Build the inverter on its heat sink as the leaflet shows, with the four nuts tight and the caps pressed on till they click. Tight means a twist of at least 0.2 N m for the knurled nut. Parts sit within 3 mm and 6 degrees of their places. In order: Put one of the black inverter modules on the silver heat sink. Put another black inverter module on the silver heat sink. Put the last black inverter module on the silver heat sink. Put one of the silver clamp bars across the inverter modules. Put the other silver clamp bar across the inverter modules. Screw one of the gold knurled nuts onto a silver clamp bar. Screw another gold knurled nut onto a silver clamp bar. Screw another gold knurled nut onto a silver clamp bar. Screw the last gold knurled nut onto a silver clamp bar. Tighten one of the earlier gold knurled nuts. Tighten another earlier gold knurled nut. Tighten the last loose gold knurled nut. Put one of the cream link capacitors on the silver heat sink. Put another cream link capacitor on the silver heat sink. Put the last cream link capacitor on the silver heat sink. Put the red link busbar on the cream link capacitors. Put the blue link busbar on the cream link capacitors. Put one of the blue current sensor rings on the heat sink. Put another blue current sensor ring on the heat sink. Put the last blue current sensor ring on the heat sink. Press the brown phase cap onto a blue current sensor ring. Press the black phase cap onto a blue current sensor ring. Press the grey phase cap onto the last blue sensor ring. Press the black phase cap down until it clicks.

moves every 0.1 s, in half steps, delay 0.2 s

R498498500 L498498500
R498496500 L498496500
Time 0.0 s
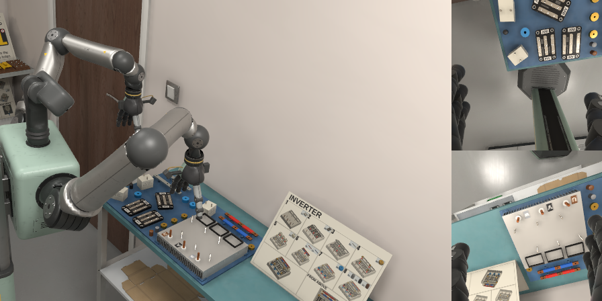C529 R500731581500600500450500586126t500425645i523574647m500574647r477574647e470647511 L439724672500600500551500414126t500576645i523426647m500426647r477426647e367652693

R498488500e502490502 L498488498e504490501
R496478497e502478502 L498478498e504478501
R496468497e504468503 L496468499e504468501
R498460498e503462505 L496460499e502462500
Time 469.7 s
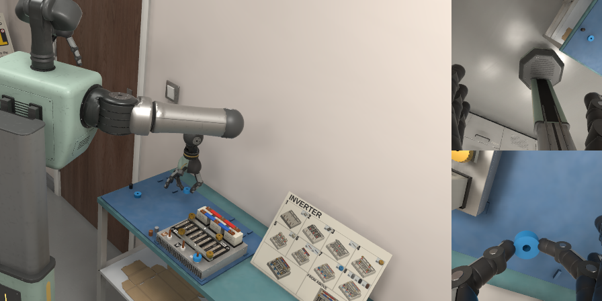C529 R499774660500600500406500534023t500479644i523579644m500519646r477578645e526670597 L368670701500600500594500467126t500576645i523426647m500426647r477426647e300599671

R501494404500516500500
R500498402498516500500
R499500404498518500500
R501502402500518500500
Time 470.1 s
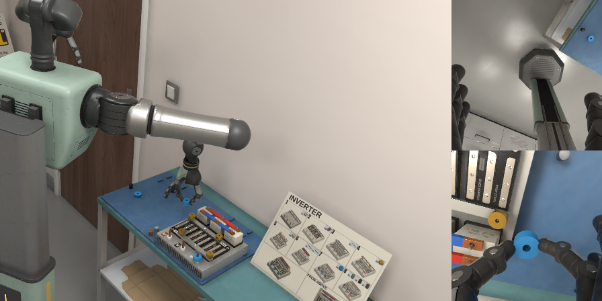C529 R500773638500600501411500546023t500479644i523578645m500519646r477578645e528668577 L368670701500600500594500467126t500576645i523426647m500426647r477426647e300599671

R501504402500518502500
R501504404500516502500
R501504404500516500500
R499506406500516500500
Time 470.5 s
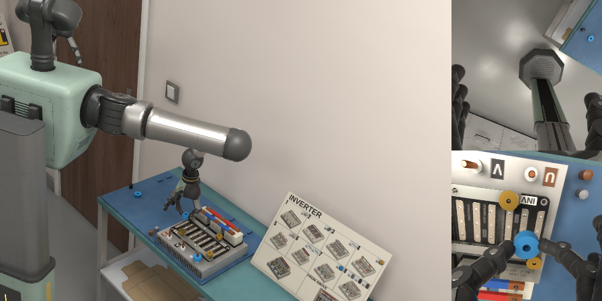C529 R500775617500600500418500558023t500479644i523578645m500519646r477578645e526665556 L368670701499600500594500467126t500576645i523426647m500426647r477426647e300599671

R499508422500514500500e473486431 Le505500503
R499510443500512500500
R499510467
R498508481498502500500
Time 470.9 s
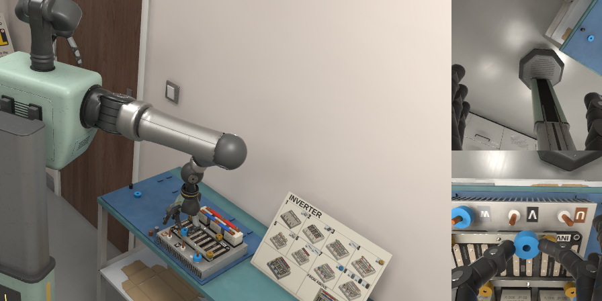C529 R501777599500600500425499567023t500479644i523578645m500519646r477578645e520661540 L368670701499600500594500467126t500576645i523426647m500426647r477426647e300599671

hold
hold
hold
R498498498
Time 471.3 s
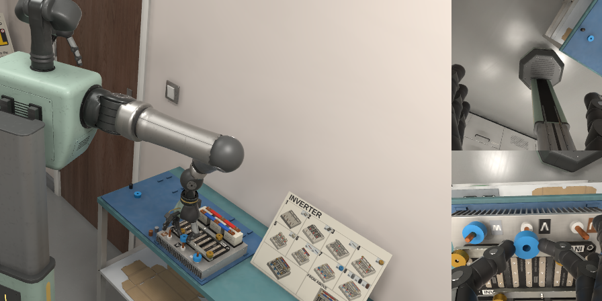C529 R501778596500600499427500568023t500479644i523578645m500519646r477578645e520661539 L368670701499600500594500467126t500576645i523426647m500426647r477426647e300599671

hold
R498500498
R496502499
R496504499
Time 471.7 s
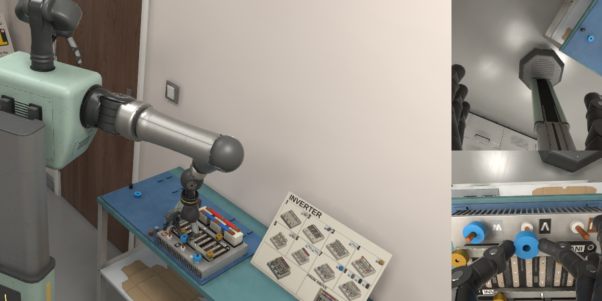C529 R501778595500600499427500568023t500479644i523578645m500519646r477578645e520661539 L368670701499600500594500467126t500576645i523426647m500426647r477426647e300599671

R498508500
R498510500
R496508497
R496504497
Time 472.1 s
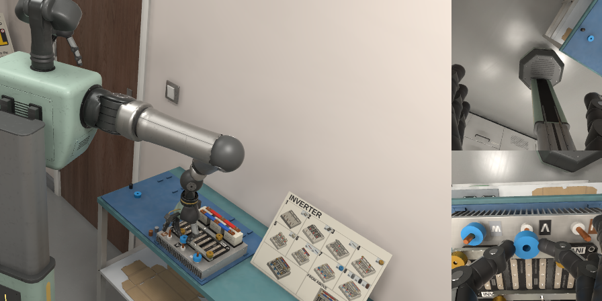C529 R501780596500600499427500568023t500479644i523578645m500519646r477578645e521661541 L368670701499600500594500467126t500576645i523426647m500426647r477426647e300599671

hold
hold
hold
R498508500
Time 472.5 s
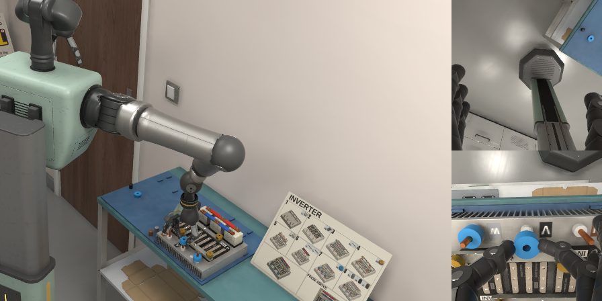C529 R501781595500600499427500568023t500479644i523578645m500519646r477578645e521661541 L368670701499600500594500467126t500576645i523426647m500426647r477426647e300599671

R498518498
R498522498
R498522500502500498500
R498518500
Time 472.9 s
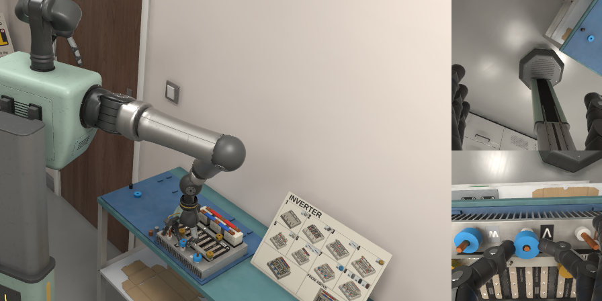C529 R501785595499600499427500568023t500479644i523578645m500519646r477578645e522662543 L368670701499600500594500467126t500576645i523426647m500426647r477426647e300599671

R498510498
hold
hold
hold
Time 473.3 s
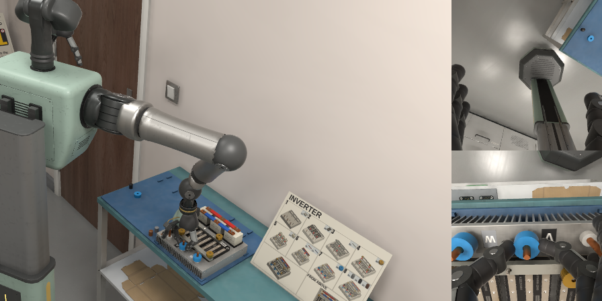C529 R501787595500600500427500568023t500479644i523578645m500519646r477578645e522663545 L368670701499600500594500467126t500576645i523426647m500426647r477426647e300599671

hold
Rt500509497m500486495
Rt500499500m500499500
Rm500501500
hold
Rt500499500
Ri500502499m500501500r500502499
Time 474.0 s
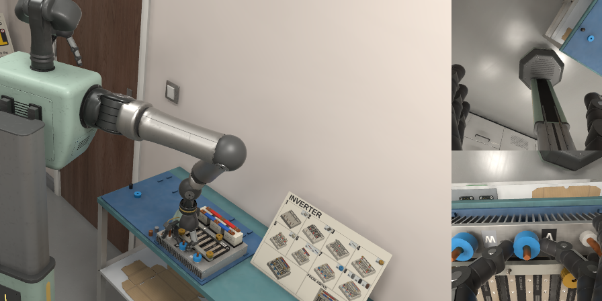C529 R501788595500600500427500568027t500477644i523578645m500522646r477578645e522663545 L368670701499600500594500467126t500576645i523426647m500426647r477426647e300599671

Rt500496500m500504500
Rt500496500
R496498499t500497500i500505498r500505498
Ri500513492r500513493
Ri500516490m500501500r500516490
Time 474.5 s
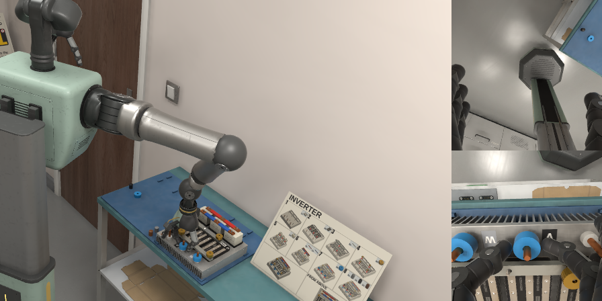C529 R501788595500600500427500568034t500473644i523580644m500525646r477581643e522663545 L368670701499600500594500467126t500576645i523426647m500426647r477426647e300599671

Ri500516489r500515490
R498496500i500511492r500511492
R498492500i500507494
R498482500r500504497
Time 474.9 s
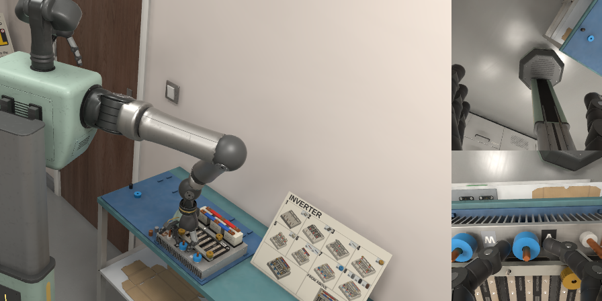C529 R501787595500600500427500568035t500473644i523598633m500526646r477598633e522663545 L368670701499600500594500467126t500576645i523426647m500426647r477426647e300599671

R498466500
R493456507r500501499
R484454519500502500500i500501499
R474462538498504500500t500497500m500503500
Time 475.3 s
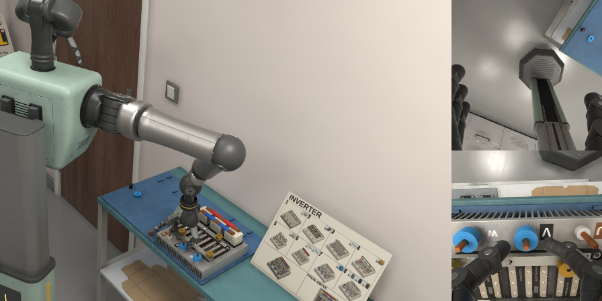C529 R501781596500600501427500568035t500473644i523602630m500526646r477602629e521661541 L368670701499600500594500467126t500576645i523426647m500426647r477426647e300599671

R463478560498504500500r500503497
R456492577500506500500
R450500584500506500500
R448502583500506500500
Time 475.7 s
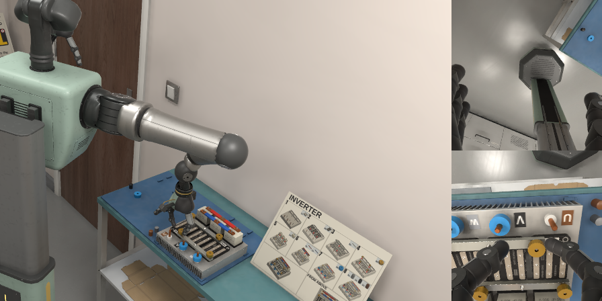C529 R493776608500600500429500571040t500470644i523602629m500528646r477600632e525665554 L368670701499600500594500467126t500576645i523426647m500426647r477426647e300599671

R446502583500508500500e510524631
R446502583500508500500
R446500583500506500500
R446504585500506500500
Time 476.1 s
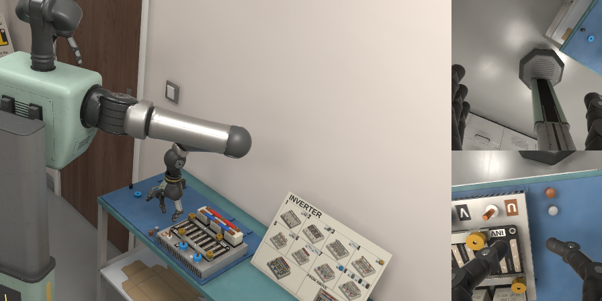C529 R482777627500600500433500574041t500470644i523602629m500529646r477600631e528670581 L368670701499600500594501467126t500576645i523426647m500426647r477426647e300599671

R448508585500506500500
R448510583500506500500
R446510583502506498500e460514604
R447512581502508498500
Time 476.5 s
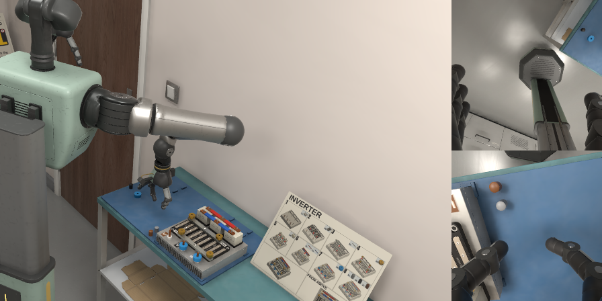C529 R471778646500600499437500578041t500470644i523602629m500529646r477600631e523675605 L368670701499600500594500467126t500576645i523426647m500426647r477426647e300599671

R451514582500508500500
R449514581500506500500
R449514581502506500500
R452516578502506500500
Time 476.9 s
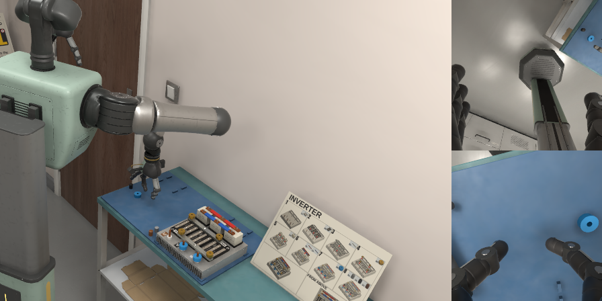C529 R459782665500600499441501581041t500470644i523602629m500529646r477600631e512679625 L368670701499600500594500467126t500576645i523426647m500426647r477426647e300599671

R457520573502504500500
R464526556502504500500e449514549
R476532536
R490530518
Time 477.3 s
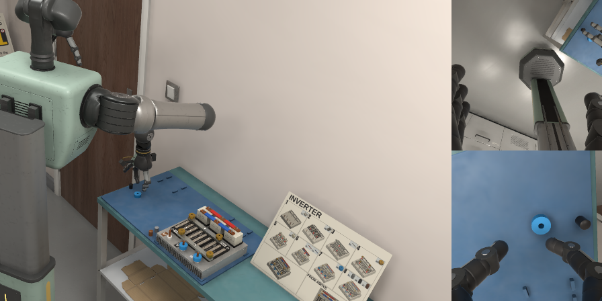C529 R450787681500600499445500583041t500470644i523602629m500529646r477600631e500683638 L368670701500600500594500467126t500576645i523426647m500426647r477426647e300599671

R497524504
R500514498
R500506498
R500500498500502500500
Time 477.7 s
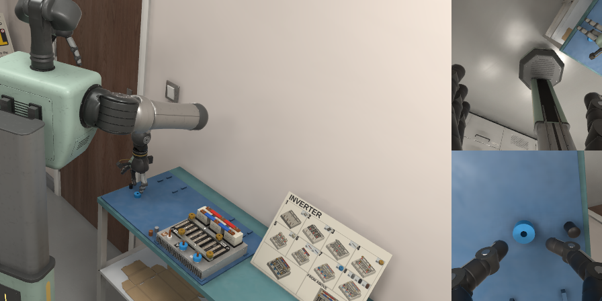C529 R448792683500600500445500583041t500470644i523602629m500529646r477600631e497686640 L368670701500600500594500467126t500576645i523426647m500426647r477426647e300599671

hold
hold
R501506496
R501516494
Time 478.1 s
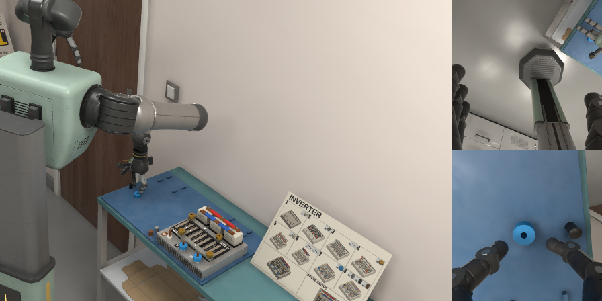C529 R448792683500600500446500584041t500470644i523602629m500529646r477600631e497686640 L368670701500600500594500467126t500576645i523426647m500426647r477426647e300599671

R499524494
R499526494
R499522496
R498512498
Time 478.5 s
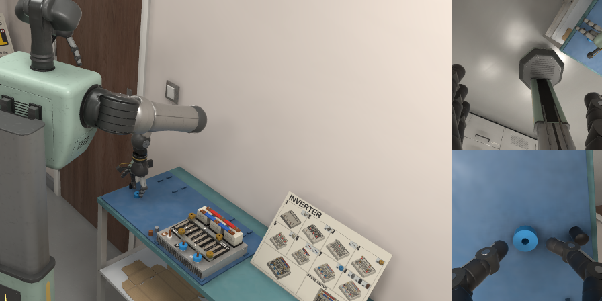C529 R448797683500600500446500584041t500470644i523602629m500529646r477600631e496689640 L368670701500600500594500467126t500576645i523426647m500426647r477426647e300599671

hold
R500500498
Rt500501500m500499500r500502498
Rt500504500m500495500
Rt500508500m500492500
Rt500501500m500499500
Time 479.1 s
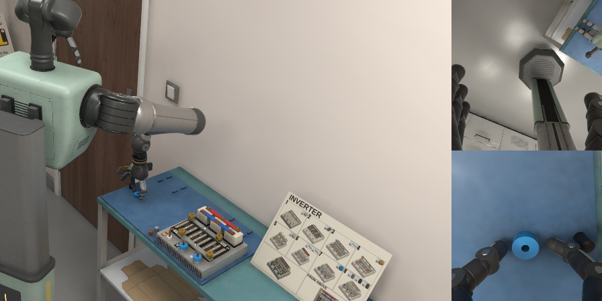C529 R448799683500600500445500584041t500470644i523602629m500528646r477600631e495690640 L368670701500600500594500467126t500576645i523426647m500426647r477426647e300599671

Rt500507498i500498502m500490497r500502499
Rt500500501i500500501m500499500r500503497
Rt500503501m500497501
Rt500505499i500499501m500493498r500501499
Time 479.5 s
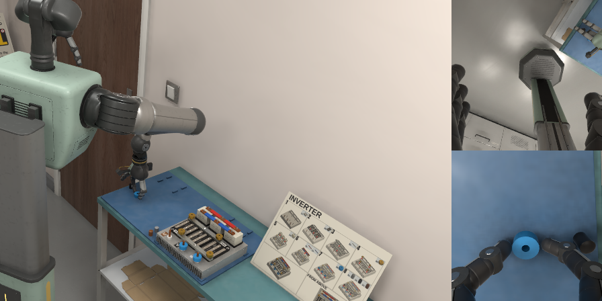C529 R448799683500600500446500584028t500476644i523602629m500521645r477600631e495690640 L368670701500600500594500467126t500576645i523426647m500426647r477426647e300599671

Rt500515495i500496503m500477491r500495504
Rt500523490i500495504m500466482r500494505
Rt500523490i500494505r500494505
Rt500525489i500495504m500466482r500494505
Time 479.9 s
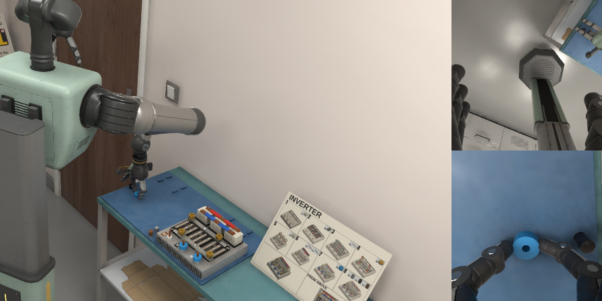C529 R448799683500600500446500584024t500477644i523598633m500519645r477599632e495690640 L368670701500600500594500467126t500576645i523426647m500426647r477426647e300599671

Ri500496503r500493505
R500494498r500493505
R500488498i500497502r500493504
R500474498r500493504
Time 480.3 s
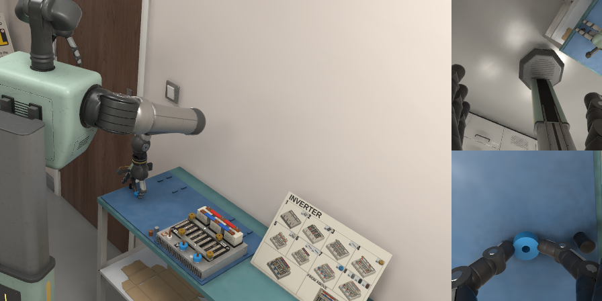C529 R448799683500600500446500584022t500478644i523591639m500518645r477592638e495690640 L368670701500600500594500467126t500576645i523426647m500426647r477426647e300599671

R498464498t500524490r500494504
R498462498r500493503
R501468496
R500482498i500499500r500498501
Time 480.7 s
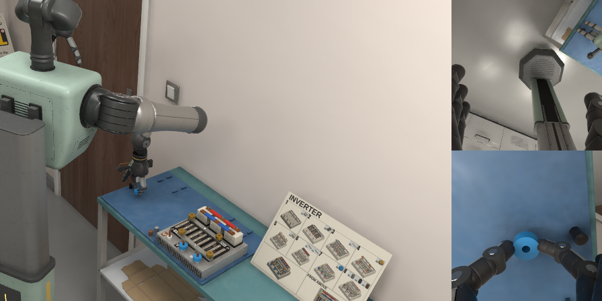C529 R448793683500600500446500584022t500478644i523589640m500518645r477584642e497687639 L368670701500600500594500467126t500576645i523426647m500426647r477426647e300599671

Rm500466483r500497501
R500498500i500498501
Ri500495503
R501498496t500522491m500466483
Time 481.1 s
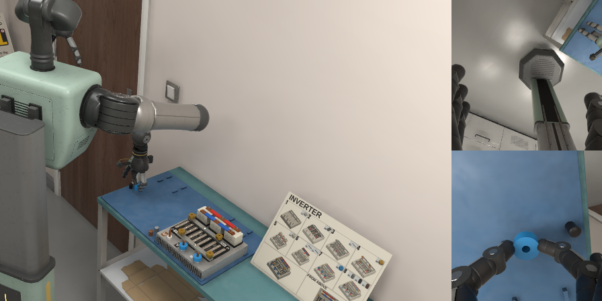C529 R448790683500600500446500584023t500478644i523587641m500519645r477579645e497686639 L368670701500600500594500467126t500576645i523426647m500426647r477426647e300599671

R507494485m500467483
R514490472t500521491m500468484
R524486452e534484472
R534482433t500521492
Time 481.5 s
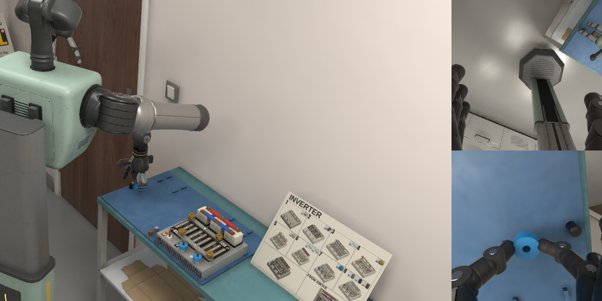C529 R449789681500600500446500584023t500479644i523583643m500519645r477577645e500685637 L368670701500600500594500467126t500576645i523426647m500426647r477426647e300599671

R541476420
R544474413
R547474411
R547476411t500520492m500469485
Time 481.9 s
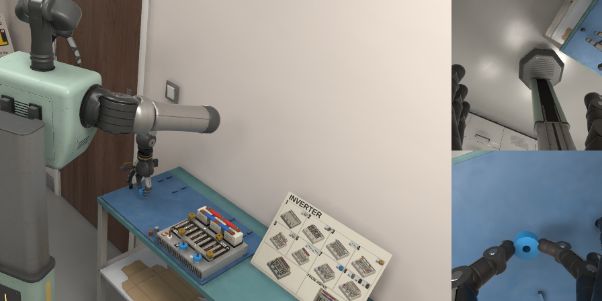C529 R457785666500600500446500584023t500478644i523583644m500519645r477577645e512681625 L368670701500600500594500467126t500576645i523426647m500426647r477426647e300599671

R545476411
R545478411
R545482409e535474409
R545486409m500470486
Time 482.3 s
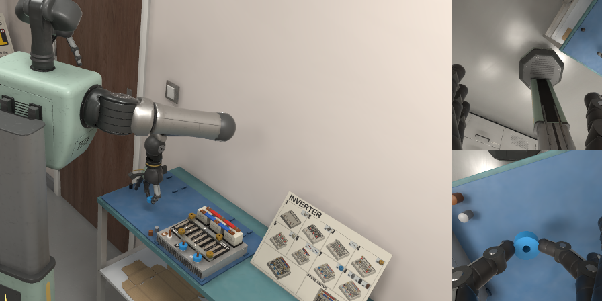C529 R467780647500600500445500584023t500478644i523583644m500519646r477577645e522677605 L368670701500600500594500467126t500576645i523426647m500426647r477426647e300599671

R547488411
R545488409
R545488411
R541492419
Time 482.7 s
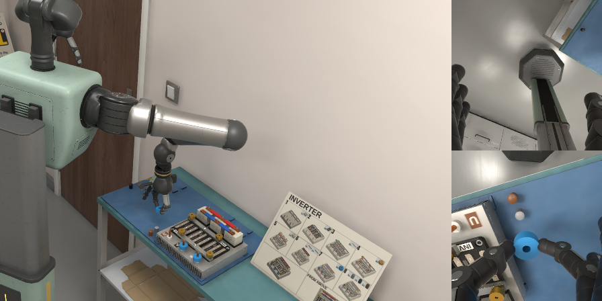C529 R478777627500600500445500584023t500478644i523583644m500519646r477577645e528672581 L368670701500600500594500467126t500576645i523426647m500426647r477426647e300599671

R532500433
R522506451
R511508474
R504508491
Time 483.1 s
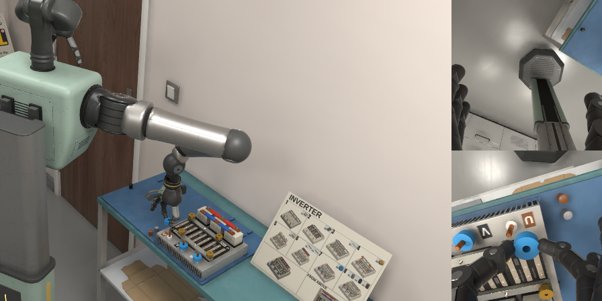C529 R486777611500600500445500584023t500478644i523582644m500519646r477577645e527667560 L368669701500600500594500467126t500576645i523426647m500426647r477426647e300599671

hold
R498500498
hold
hold
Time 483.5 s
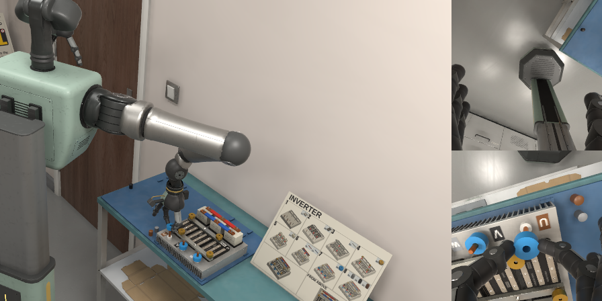C529 R488778609500600500445500584023t500478644i523582644m500519646r477577645e526667559 L368670701499600500594500467126t500576645i523426647m500426647r477426647e300599671

hold
hold
R498500500
R498502498
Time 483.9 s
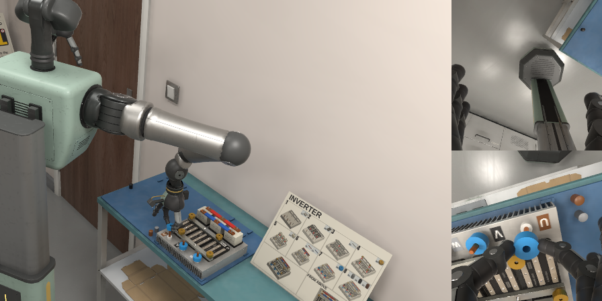C529 R488778609500600500445500584023t500478644i523582644m500519646r477577645e526667559 L368670701499600500594500467126t500576645i523426647m500426647r477426647e300599671

R497504495
R497506495
R496508497
R496510499
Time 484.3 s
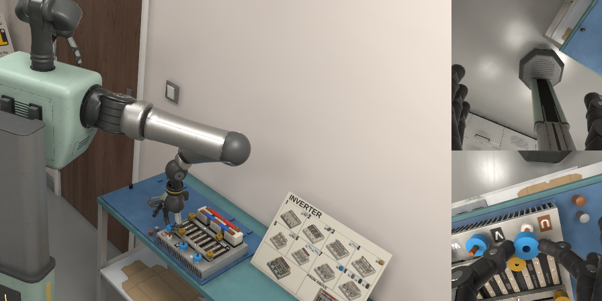C529 R488780608500600500445500584023t500478644i523582644m500519646r477577645e526667559 L368670701499600500594500467126t500576645i523426647m500426647r477426647e300599671

hold
hold
hold
R498498498
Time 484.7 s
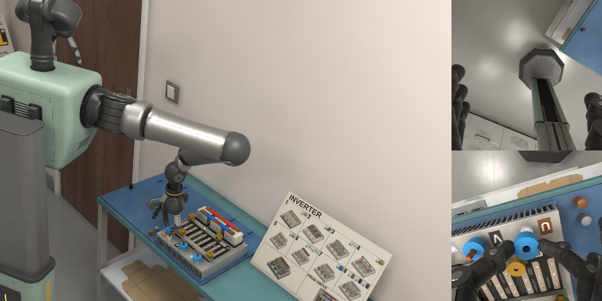C529 R487781609500600500445500584023t500478644i523582644m500519646r477577645e527668560 L368670701499600500594500467126t500576645i523426647m500426647r477426647e300599671

R498500498
R498508498
R498516498
R498522498
R498524498
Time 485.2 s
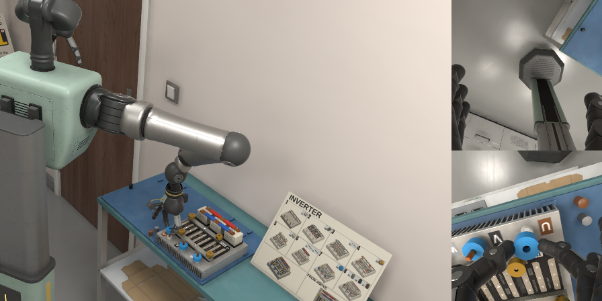C529 R487783608500600500445500584023t500479644i523582644m500519646r477577645e527668561 L368670701499600500594500467126t500576645i523426647m500426647r477426647e300599671

R498518498
R498510500
hold
hold
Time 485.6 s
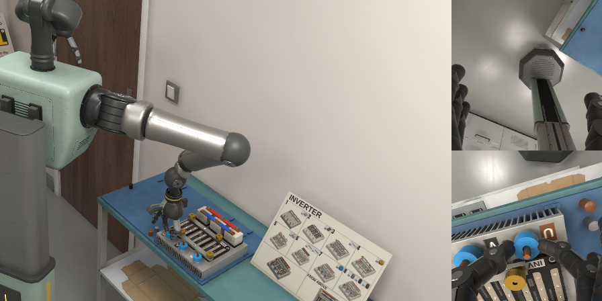C529 R488787609500600500445500584023t500479644i523582644m500519646r477577645e527670563 L368670701499600500594500467126t500576645i523426647m500426647r477426647e300599671

hold
hold
Rt500510497m500484495
Rt500501500m500499500
Rt500499500m500501500
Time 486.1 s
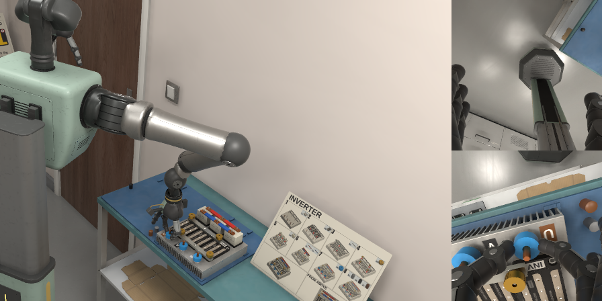C529 R488787609500600500445500584023t500478644i523582644m500519646r477577645e527670563 L368670701499600500594500467126t500576645i523426647m500426647r477426647e300599671

hold
Rt500499500
Ri500501499m500501500r500502499
Rt500497500m500503500
Rt500496500m500504500
Rt500497500m500502500
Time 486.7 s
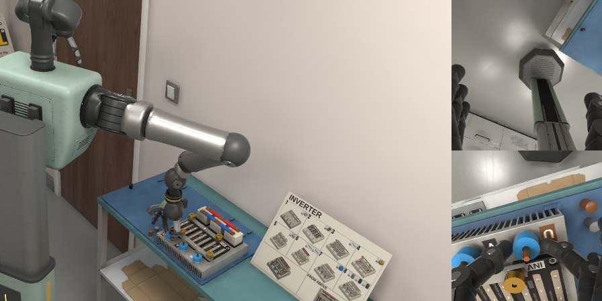C529 R488788609500600500445500584029t500475644i523583643m500522646r477578645e527670563 L368670701499600500594500467126t500576645i523426647m500426647r477426647e300599671

Ri500510494m500502500r500511495
Ri500513491r500514492
Ri500513491r500516490
R498496498i500511492m500501500r500513491
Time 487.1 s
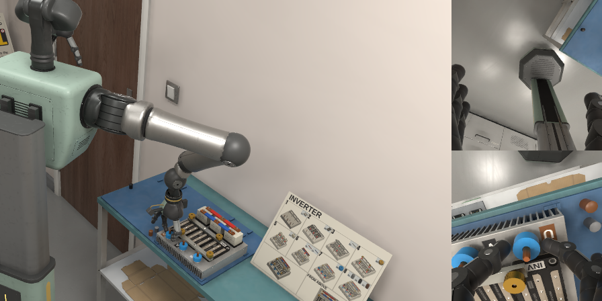C529 R488788609500600500445500584034t500473645i523591638m500525646r477587640e527670563 L368670701499600500594500467126t500576645i523426647m500426647r477426647e300599671

R498494498r500510492
R498486500i500504496r500506495
R498474500
R494462501500502500500t500503500i500501499m500498500r500502498
